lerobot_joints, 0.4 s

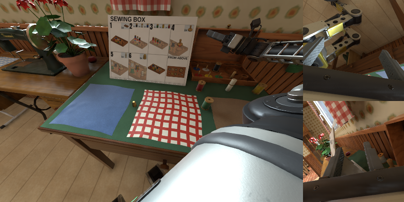R joints 58 112 -80 85 43 54 -104, 400 -590 985, 94 30 17, 34 -89 -31, 41. L joints 69 119 -52 134 133 -94 -81, 191 334 893, -8 -36 -93, 97 -23 0, 110. Torso joints 234. Base. Head -35 46. Camera 106 -46 1108, 57 -40 -72, -57 -82 0
{"right_j1.pos": 57.5, "right_j2.pos": 111.9, "right_j3.pos": -80.2, "right_j4.pos": 84.9, "right_j5.pos": 42.6, "right_j6.pos": 54.1, "right_j7.pos": -104.2, "right_grip.pos": 37, "left_j1.pos": 69.0, "left_j2.pos": 118.6, "left_j3.pos": -51.5, "left_j4.pos": 134.2, "left_j5.pos": 132.9, "left_j6.pos": -93.7, "left_j7.pos": -81.2, "left_grip.pos": 100, "t1.pos": 233.6, "forward.pos": 0.0, "left.pos": 0.0, "turn_left.pos": 0.0, "pan.pos": -35.1, "tilt.pos": 46.0}

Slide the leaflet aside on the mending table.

{"right_j1.pos": 52.0, "right_j2.pos": 109.9, "right_j3.pos": -80.5, "right_j4.pos": 80.7, "right_j5.pos": 32.9, "right_j6.pos": 69.2, "right_j7.pos": -94.9, "right_grip.pos": 33, "left_j1.pos": 69.0, "left_j2.pos": 118.6, "left_j3.pos": -51.5, "left_j4.pos": 134.2, "left_j5.pos": 132.9, "left_j6.pos": -93.7, "left_j7.pos": -81.3, "left_grip.pos": 100, "t1.pos": 233.5, "forward.pos": 0.0, "left.pos": 0.0, "turn_left.pos": 0.0, "pan.pos": -35.1, "tilt.pos": 46.0}
